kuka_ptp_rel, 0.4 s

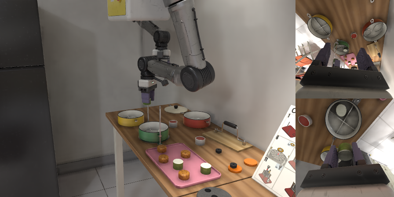R joints 17 10 -102 110 14 -97 -26, 68 46 194, 0 -1 -100, -76 -65 1, 39. L joints 60 65 -113 136 48 -62 -44, 235 255 302, -8 -11 -99, 82 -57 0, 70. Torso joints 622. Base. Camera -415 -1140 562, 36 89 -27, 93 -38 -1

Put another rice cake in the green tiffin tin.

R: PTP_REL {A1 -2.25, A2 -1.80, A3 -1.08, A4 -15.59, A5 -1.97, A6 13.25, A7 -1.93}
R: GRIP(36.0)
L: PTP_REL {A1 0.01, A2 0.04, A3 -0.01, A4 -0.01, A5 0.01, A6 0.01, A7 -0.05}
